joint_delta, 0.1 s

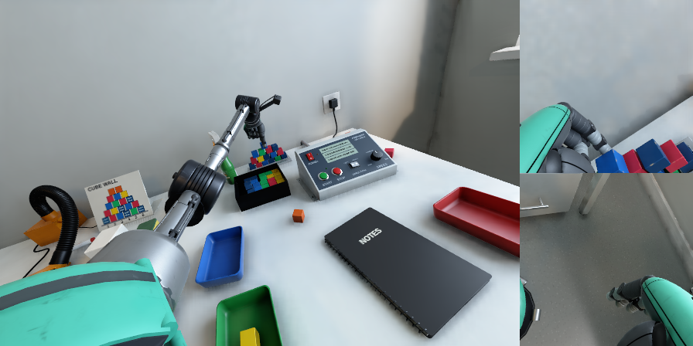R joints 51 109 -112 140 -17 -32 97, 168 -341 517, -33 0 -94, 94 0 -33, 96, tips 15 -12 123, 21 106 124, 4 106 125, -13 107 122, -28 104 102. L joints 99 49 -36 41 27 -74 38, 699 638 853, 9 3 -100, -55 -83 -8, 11, tips 15 -29 124, 15 -65 125, 7 -45 63, -10 -43 56, -22 -42 51. Torso joints 79. Base. Head 48 15. Camera 231 69 1120, 51 72 -48, 69 -67 -27

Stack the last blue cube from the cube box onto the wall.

R500500501501501500499500t500500500 L500499500498500501500501t500501500i500499500m500500500r500500500l500500500 B500500500 E500501
